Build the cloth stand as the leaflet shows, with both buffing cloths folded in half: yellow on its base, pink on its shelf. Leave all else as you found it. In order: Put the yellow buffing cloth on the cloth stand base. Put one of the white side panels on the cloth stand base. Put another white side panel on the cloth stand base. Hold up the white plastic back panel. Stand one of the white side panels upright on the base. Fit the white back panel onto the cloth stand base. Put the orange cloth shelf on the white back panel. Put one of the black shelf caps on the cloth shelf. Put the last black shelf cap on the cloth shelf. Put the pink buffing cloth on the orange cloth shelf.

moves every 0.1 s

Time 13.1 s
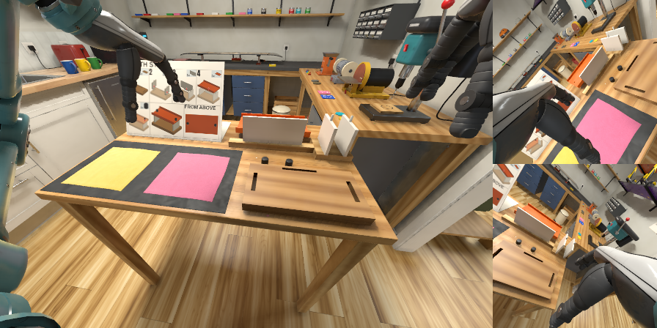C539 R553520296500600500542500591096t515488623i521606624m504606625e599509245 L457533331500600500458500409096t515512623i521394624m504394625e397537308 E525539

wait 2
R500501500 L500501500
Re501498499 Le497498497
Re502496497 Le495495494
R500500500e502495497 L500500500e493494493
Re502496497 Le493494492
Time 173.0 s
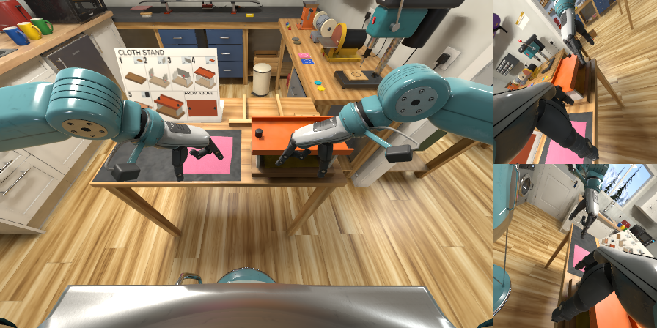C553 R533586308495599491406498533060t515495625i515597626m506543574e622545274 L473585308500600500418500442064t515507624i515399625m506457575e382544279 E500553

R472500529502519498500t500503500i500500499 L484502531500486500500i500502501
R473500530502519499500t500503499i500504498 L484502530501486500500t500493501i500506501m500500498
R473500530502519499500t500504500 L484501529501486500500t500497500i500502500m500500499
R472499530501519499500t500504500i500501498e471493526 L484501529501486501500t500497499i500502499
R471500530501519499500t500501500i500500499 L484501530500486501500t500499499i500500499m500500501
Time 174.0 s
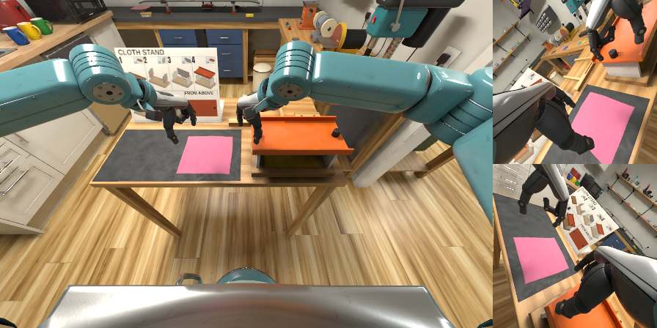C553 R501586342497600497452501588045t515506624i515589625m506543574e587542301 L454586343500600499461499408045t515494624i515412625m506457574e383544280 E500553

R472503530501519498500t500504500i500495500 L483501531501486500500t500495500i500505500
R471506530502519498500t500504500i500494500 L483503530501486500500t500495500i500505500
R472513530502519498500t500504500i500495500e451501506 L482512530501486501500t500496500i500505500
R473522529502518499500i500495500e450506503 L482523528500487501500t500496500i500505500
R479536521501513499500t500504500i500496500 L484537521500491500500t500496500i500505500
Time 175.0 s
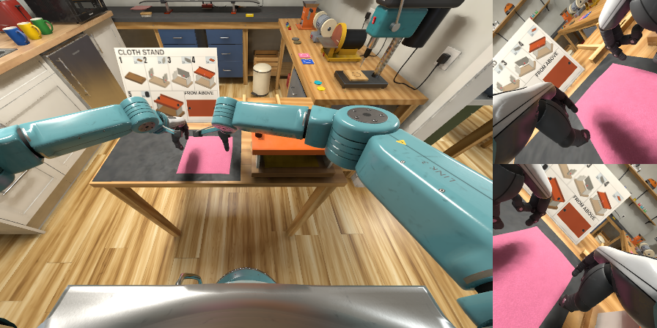C553 R482619360500600499488501599026t515517624i516573625m506543573e550557303 L441620361499600500487500401026t515482624i516425625m506456574e389556284 E500553

R498534500i500503500m500500501 L498532499m500500501
R499525499e495521493 L499524499
R499513499 L500513500
hold
hold
hold
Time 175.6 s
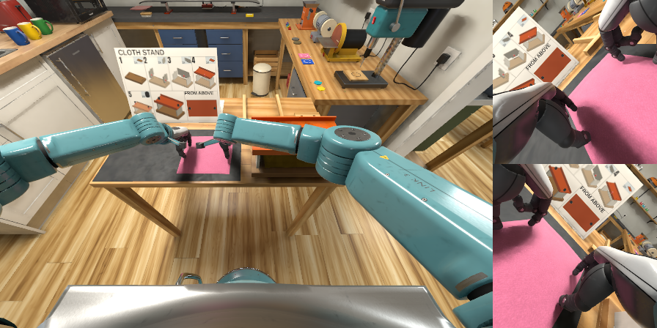C553 R481628359500600500488500599030t515516624i515578625m506543574e548566301 L441628361499600500487500401030t515485624i515422625m506456574e390561284 E500553

R500503500500501500500 L499503500
R499508499 L498508500500501500500
R499510499500501500500 L499510501
R499508499 L499508500500501500500
Rt501503500i500498500 L499508500t500497500i500502500
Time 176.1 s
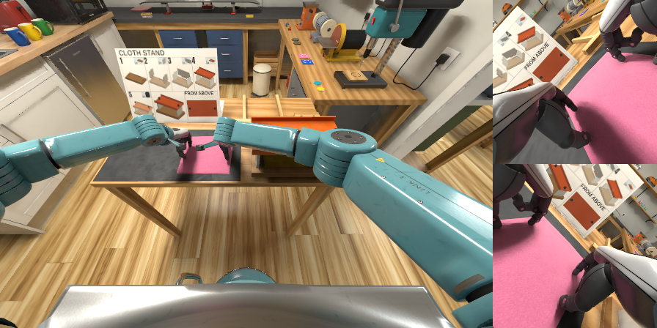C553 R481630360499600500489500599030t514516624i515578625m506543574e547567301 L440630362500600500486500401031t515485624i515422625m506456574e390562284 E500553

Rt501507499i500493499m500500498 L499507500t501492500i501507500m500500498
R500506500t501512499i501488499m500500497 L499506500t501487499i501512499m500500497
Rt502514498i502486498 Lt501484498i501513498m500500497
R500505501t502515498m500500497 L499505500t501484498i501512498m500500497
Rt503515498i501491499m500500497 Lt501483497i501509498m500500497
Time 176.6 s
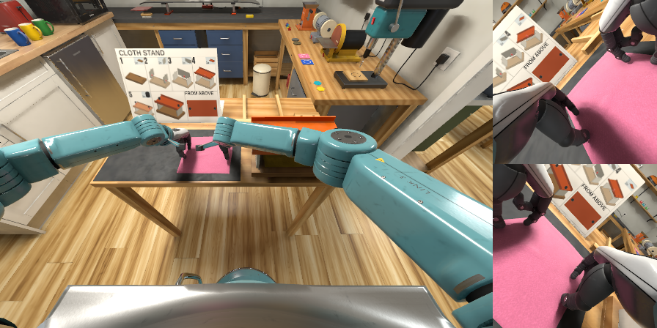C553 R481630359500600499489501599019t514520624i517565623m506543570e547567301 L440630361499600500486500401019t515480624i516435624m506457570e390562285 E500553

R501504503t502515498m500500497 Lm500500497
Ri500496500m500500497 Lt501486498i500505499m500500497
Rm500500497 Lt501491499i500501500m500500497
Rt502512498i500495499m500500497 Lt501490499i500503500m500500497
R500504502t501509499i499497500m500500497 Lt501490498i500503500m500500497
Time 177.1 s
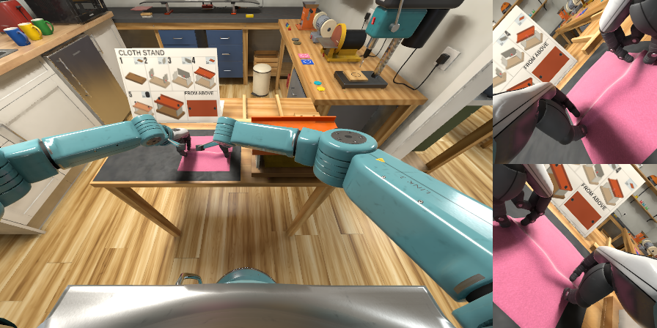C553 R481630359499600499489501599006t515530623i517559623m506543566e547567300 L440630361499600500486500401008t515472623i517440623m506457566e390562284 E500553

Rt501505499i499500500 Lt500503501i498492502m500500505
Rt500503500i499502501m500501498 Lt500506502
R501505502i500503501m500501500 Lt500507502i499491502m500500506
Rt501502500i500503501m500501501 Lt500500501i500500501m500499505
Rt501501500i500503501m500500502 L499506500t501494499i501507499m500500502
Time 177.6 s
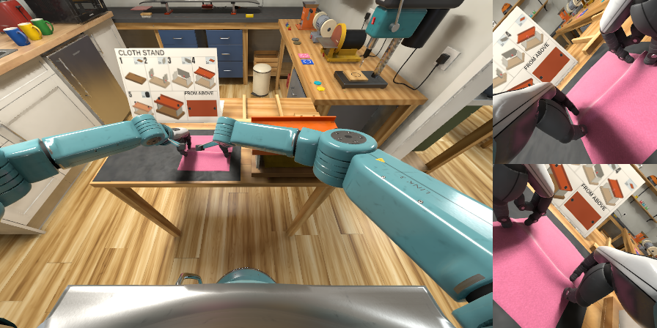C553 R481630359499600499489501599008t515530624i516561624m506544564e547567300 L440630361500600500486500401012t515472624i515433625m506457572e390562284 E500553

Rt501498501i499505501m500500505 Lt501489497i501512497m500500498
R501504501i499505501m500498507 Li501511497
Rt500501500i499502500m500500508 L499505500t501488497i501508498m500500497
R500505501t500506499i500495499m500500504 Lm500500497
Rt501511497i501490497m500501498 Lt501490498m500500497
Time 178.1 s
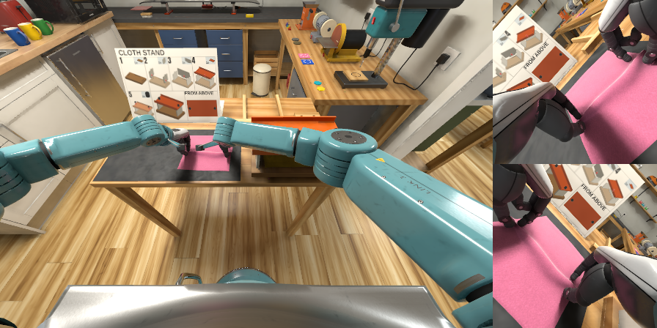C553 R481630359499600499489500599007t514530624i516562624m506543573e547567300 L440630361499600500486500401000t515465622i517446622m506457568e390562284 E500553

Rt502512497i502489497m500500497 Li500502500m500500497
R501505502t502512497i501493498m500500497 Lt501493499i500502500m500500497
Rm500500497 Lt501493498i500503499m500500497
Ri500498500m500500497 L499505502t501492498i500503499
Rt501507498m500500497 Lm500499498
Rt501507498i500498500m500500497
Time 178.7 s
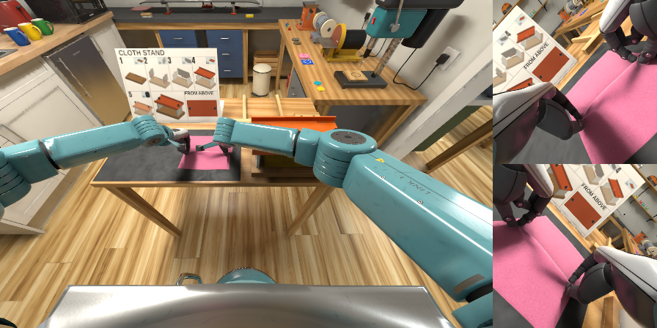C553 R481631359499600499489501599000t515537622i517553622m506543567e547568300 L440630361500600500486500401000t515462622i517448622m506456564e390562284 E500553

R501505502i500497499m500500497 Li501503499m500499499
Rt501508498 Lt501492498m500499499
Rm500501498
Li500503499
Rt501508498
Rm500501499
Ri501496499 Li500504499
Lt501492497
Lt501491497
Rt501509498
R501502502 L500501502
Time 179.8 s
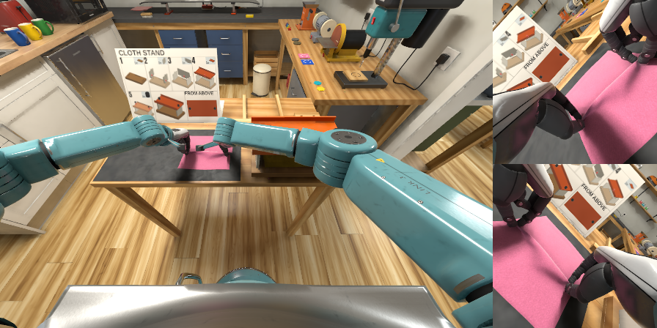C553 R481631359499600499489500599000t515538623i517552623m507545562e547568301 L440630361500600500486500401000t515462623i517449623m507455562e390562284 E500553

R500495503 L500495502
R500488503t501509497i500495498 L500488502
R500483500t501509497i501494498 L500483500i501504498
R501484499 L500484499t501495499
R501489500 L499490500
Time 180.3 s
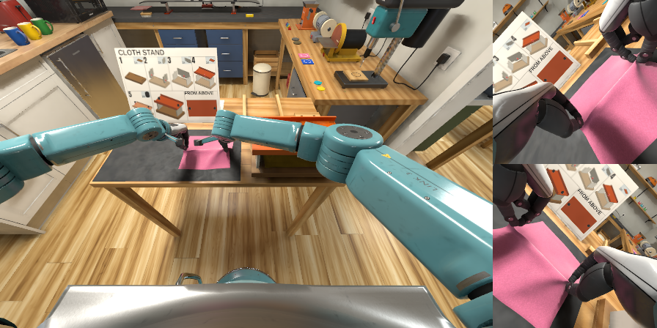C553 R481624359500600500489500599000t515539623i517553623m507545562e548565301 L440624361499600500486500401000t515458622i517448623m507455562e389560284 E500553

R499504501i501493498 L500504501t500503503i499497503m500502512
Lt500501502i499497503
Lt500500502i499499502
Rt501510497 L500499500t500497500i500504500
Lt500496499i501505499m500499500
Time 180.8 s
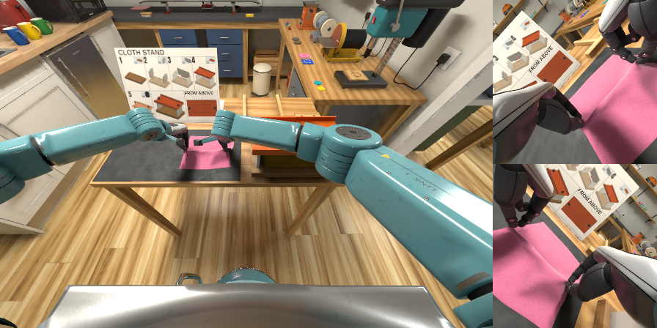C553 R481625359500600500489500599000t515539623i517553624m507545562e548565301 L440625361499600500486500401000t515459625i516445626m507457574e389560283 E500553

R501501500i501493497 Lt500496498i501506498
R500503500 Lt500504500i500496500
R500505500i501492497 L500502500t500517500i499484500
Rt501510496 L501507501t500523500i499479500m500500501
L502510502i499481500
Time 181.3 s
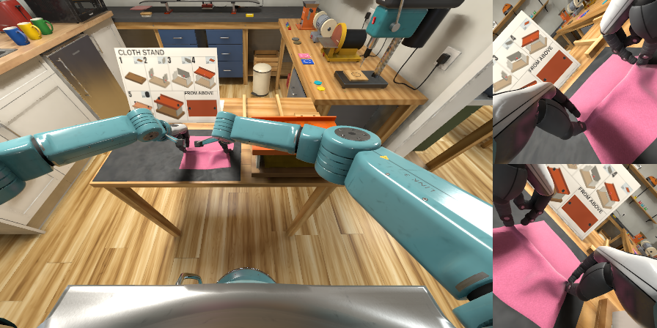C553 R481627359500600500489500599000t515539624i517553624m507545562e548566301 L440626361500600500486500401011t515471624i516435626m507456574e390561284 E500553

R500500500 L501507502
hold
hold
hold
L500502500
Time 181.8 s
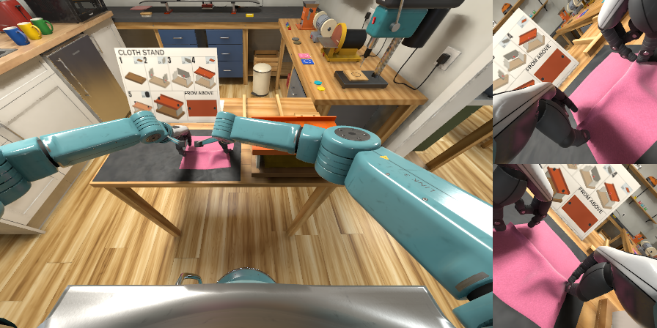C553 R481627359500600500489500599000t515539623i517553624m507545562e548566301 L440628362499600500486500401027t515482624i515424626m507456574e390562284 E500553

L500506500
L500510500
L500509500
L500507499t500499500i500501500
L500507499499500500500t501494500i501506499m500500499
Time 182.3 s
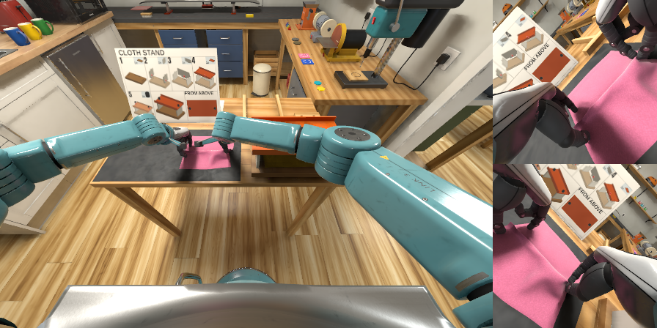C553 R481627360500600500489500599000t515539623i517553624m507545562e548566301 L441630362500600501486501401027t515483624i515425625m507456574e391563284 E500553

Lt501488499i501511498m500500497
L499506499t502485498i502514497
L499505499t502485498i501511498m500500497
Lt502485498i501507499m500500497
Lt501490499i499501501m500500497
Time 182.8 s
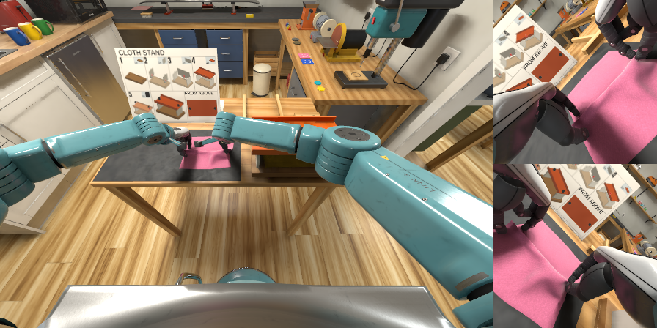C553 R481627359500600500489500599000t515539623i517553624m507545562e548566301 L441630362500600499486499401016t515478624i517439623m507456570e391563285 E500553

Lt501487498i500503500m500500497
L499504501t501490498i499500500m500500497
Lt502485497i501505499m500500497
Lt502487498i501505499m500500497
Lt501488498m500500497
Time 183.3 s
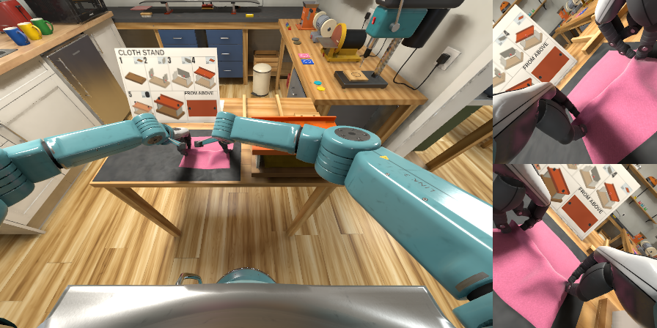C553 R481627359500600500489500599000t515539623i517553624m507545562e548566301 L441630362500600499486499401005t515470623i517443623m507456566e391563284 E500553

L500503501t501490498i500503499
Lt501491498i500503499m500499498
L500504501
Lt501494499i500503500
hold
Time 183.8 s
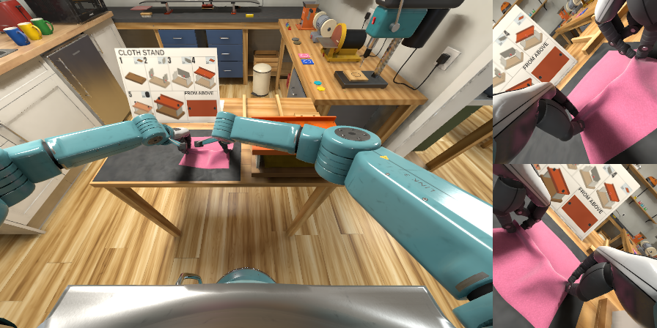C553 R481626359500600500489500599000t515539623i517553624m507545562e548566301 L441630362500600500486500401000t515463622i517447622m507455563e391563284 E500553

Lt501494499i500503500
L499505501t501493498i500504499
Lt501492498
L499505500
hold
Li501504499
Lt501491498
L499504501
Li501505498
hold
Lt501490497
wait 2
R500498501 L499498501
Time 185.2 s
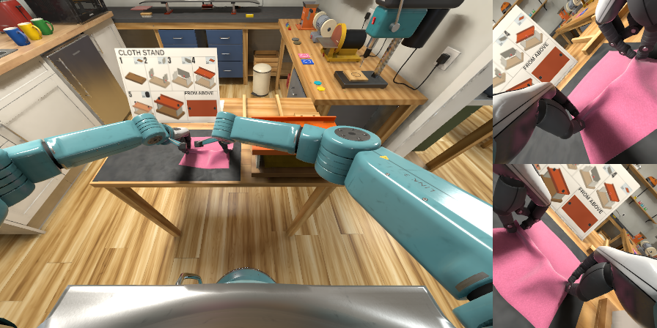C553 R481626359500600500489500599000t515539623i517553624m507545562e548566301 L441630362500600500486500401000t516462623i517448623m507455563e391563284 E500553

R500495501 L499491501
R500492500 L500485501
R500492499 L500484500i501507498
R500494500 L500487500
R500497500 L500492500
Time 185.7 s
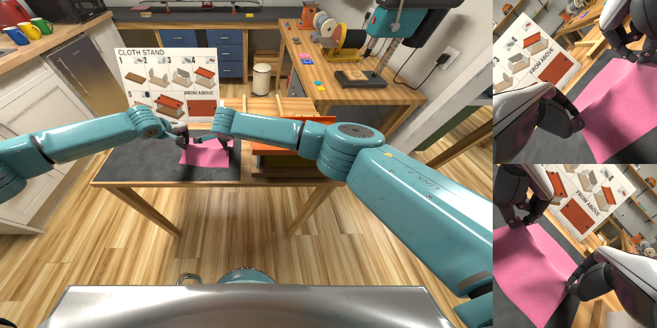C553 R481623359500600500489500599000t515539623i517553624m507545562e549564301 L440623362500600500486500401000t516462623i518447624m507455563e390560284 E500553

Lt501490497
L500499500
Li501508497
hold
R500498500 L500498500
R500489500 L500488500
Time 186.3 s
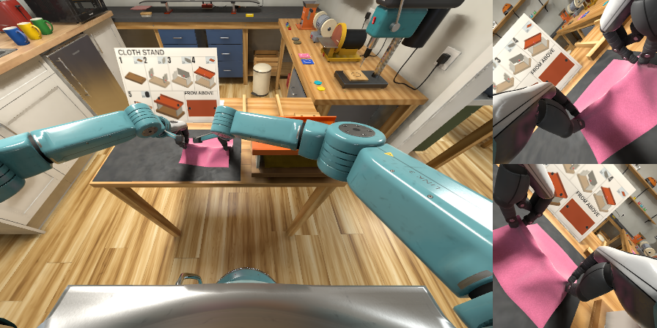C553 R481622359500600500489500599000t515539623i517553624m507545562e549564301 L440622362500600500486500401000t516462624i518447624m507455563e390560284 E500553

R500479500 L500477500
R501472499 L500469499
R502468496e506482506 L501466496
R506466487 L506464486
R509467477 L510466475e490483493
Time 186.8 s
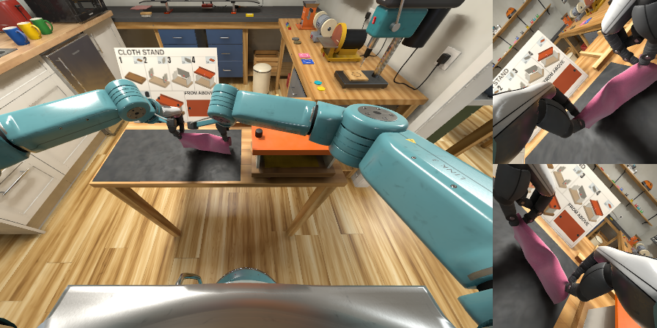C553 R482607356500600500489500599000t515539623i517553624m507545562e553557304 L441606359500600500486500401000t516462624i518447624m507455563e387554282 E500553

R514470468 L514469464
R517474462 L516473458499499500500
R518477460500499499500 L517476456
R518478459e522490501 L518476457499499500500
R522477461e523488500 L522476458
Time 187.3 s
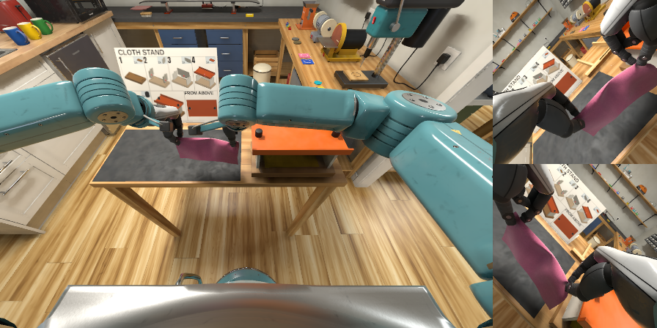C553 R492592335500600501488499599000t515539623i517553624m507545562e567551305 L451590335500600500487500401000t516462624i518447624m507455563e382547278 E500553

R527477465e526489498 L528476462
R534479471e532491495 L537479470
R541482478e538492492 L544483478499499501500
R547486487e545494488 L549488486
R550490494499499500500e549496483 L551492493499500500500e547491534
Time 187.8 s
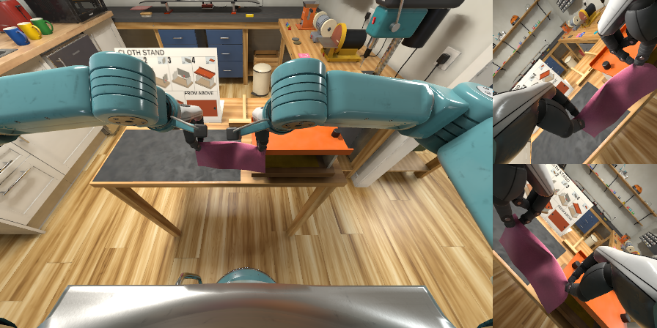C553 R513582323500600501488499599000t515539623i517553624m507545562e585547301 L473581323499600500488500401000t516462624i518447624m507455563e394542291 E500553

R551493498 L552493497e550491531
R552494500 L552494499e551493526
R553494500 L551495499e552494521
R553494500 L551495499e552494516
R552495500 L552495500e552494512
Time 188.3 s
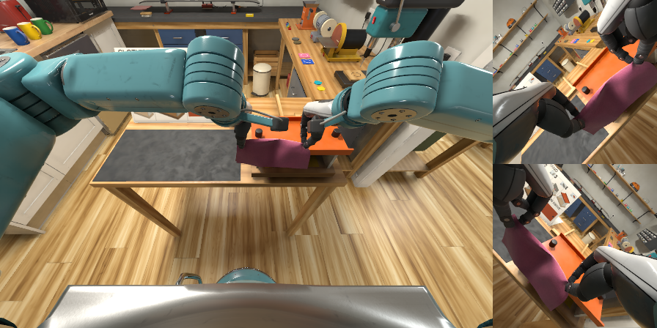C553 R541579322499600501487499599000t515539623i517553624m507545562e612546285 L501578322499600499488499401000t516462624i518447624m507455563e422538304 E500553

R551495501 L551494502
R547495501 L547495502
R541494500 L540496502
R529495500 L528497501
R518497500 L517498500
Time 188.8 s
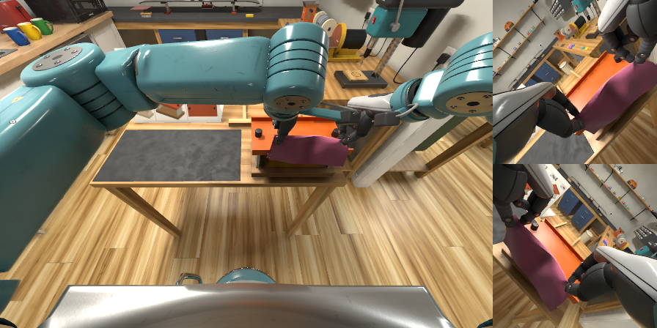C553 R562576322499600500487500599000t515539623i517553624m507545562e628544264 L521576323499600499488499401000t516462624i518447624m507455563e445536306 E500553

R508499500 L508499500
hold
hold
hold
hold
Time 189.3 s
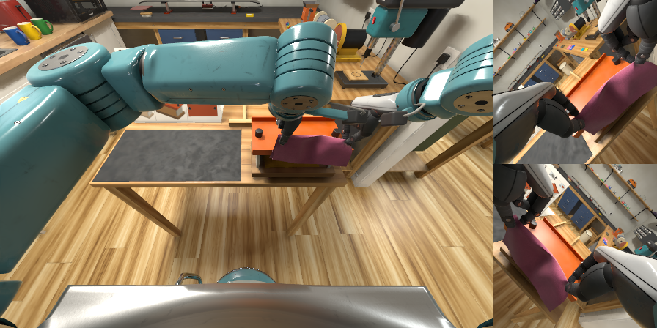C553 R563576322500600500487500599000t515539623i517553624m507545562e629544262 L523575322499600499488499401000t516462624i518447624m507455563e447536305 E500553

hold
hold
hold
R500505509 L499506509
R500511517 L499512517
R500516522 L499516522
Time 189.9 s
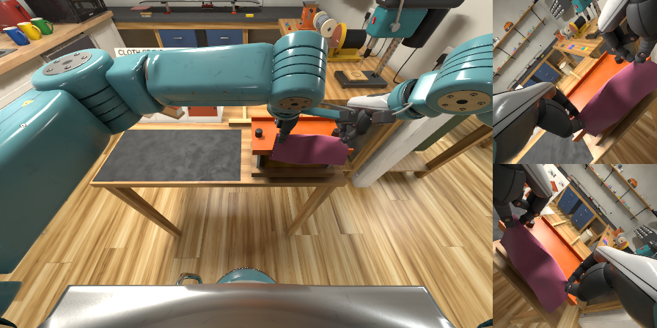C553 R563579327500600500487500599000t515539623i517553624m507545562e628545264 L523579327499600499488499401000t516462624i518447624m507455563e447538306 E500553

R500517524 L500516524
R500517524 L500516525e499506500
R500515524 L500515525e500505500
R499513524 L500513524e501506500
R500512524 L500512523e502506500
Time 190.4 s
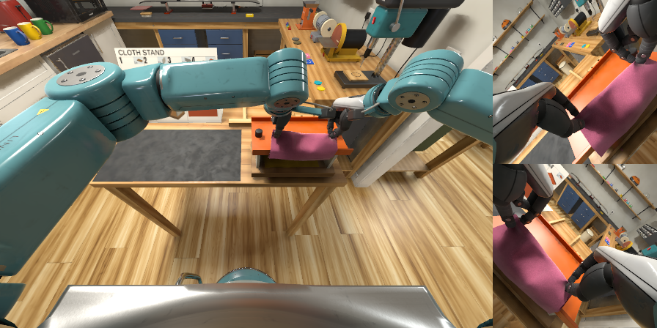C553 R563587340500600500487500599000t515539623i517553624m507545562e624549270 L523587340499600499488499401000t516462624i518447624m507455563e447542306 E500553

R501510524 L500511523
R501509523 L500510523
R501509523 L501509524
R500510523 L500509524
R499510523e490502512 L499509524
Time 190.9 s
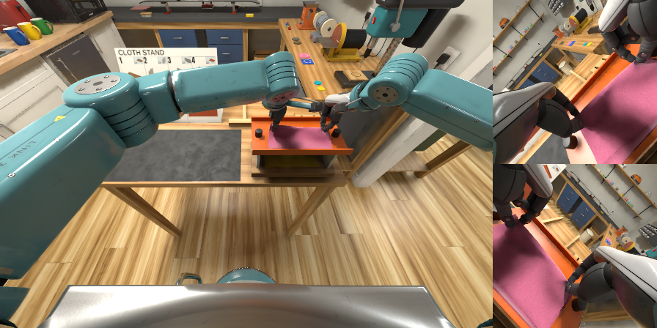C553 R563593353500600500487500599000t515539623i517553624m507545562e619552277 L523592353499600499488499401000t516462624i518447624m507455563e450545305 E500553

R499509523 L499509524
R499506519 L500507519
R499505513 L500505513
R500503506t501506498i500497499m500500502 L500502506t500494498i500503499m500500502
Rt500497500i499505501m500499506 Lt500503500i499495501m500500504
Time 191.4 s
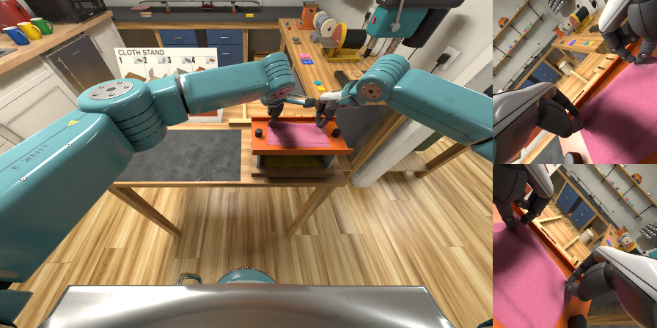C553 R563595360500600500487500599000t515539623i517553624m507545563e615553281 L522595361499600499488499401000t515462624i517447624m507455564e453547305 E500553

Rt500491501i498511502m500497508 L500500500t500509501i498489502m500502508
Rt500489501i498512502m500499509 Lt500510501i498488501m499501509
Rt500492501i499508501
Lt500503500i499497500m500500504
Rm500500502
Lm500500501
